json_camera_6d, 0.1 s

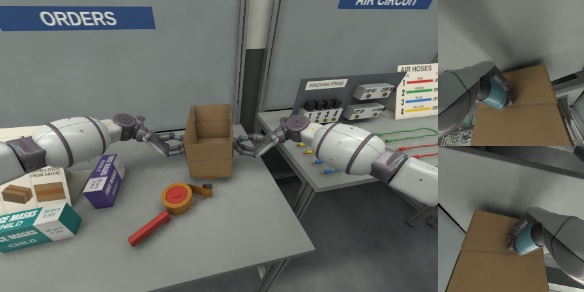R 74 -22 741, -98 -21 3, -17 88 45, 0, tips 20 55 152, 30 65 154, 6 60 153. L -140 -23 744, 98 -19 1, -16 -88 -45, 0, tips 18 -53 152, 26 -64 154, 6 -62 152. Base. Head 0 38. Camera 567, 0 -79 -62
{"right": {"position": [0.074, -0.022, 0.741], "rotation": [0.127, -0.434, 0.892, -0.175, 0.875, 0.451], "gripper": 0.000, "thumb": [0.020, 0.055, 0.152], "index": [0.030, 0.065, 0.154], "middle": [0.006, 0.060, 0.153]}, "left": {"position": [-0.140, -0.023, 0.744], "rotation": [-0.093, -0.436, 0.895, -0.164, -0.880, -0.445], "gripper": 0.000, "thumb": [0.018, -0.053, 0.152], "index": [0.026, -0.064, 0.154], "middle": [0.006, -0.062, 0.152]}, "base": [0.000, 0.000, 0.000], "head": [-0.002, 0.663]}

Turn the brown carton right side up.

{"right": {"position": [0.069, -0.015, 0.746], "rotation": [0.122, -0.360, 0.925, -0.178, 0.909, 0.377], "gripper": 0.000, "thumb": [0.024, 0.076, 0.143], "index": [0.029, 0.052, 0.148], "middle": [0.007, 0.057, 0.151]}, "left": {"position": [-0.135, -0.016, 0.748], "rotation": [-0.087, -0.362, 0.928, -0.172, -0.912, -0.372], "gripper": 0.000, "thumb": [0.025, -0.079, 0.141], "index": [0.029, -0.045, 0.146], "middle": [0.007, -0.057, 0.150]}, "base": [0.000, 0.000, 0.000], "head": [0.000, 0.663]}
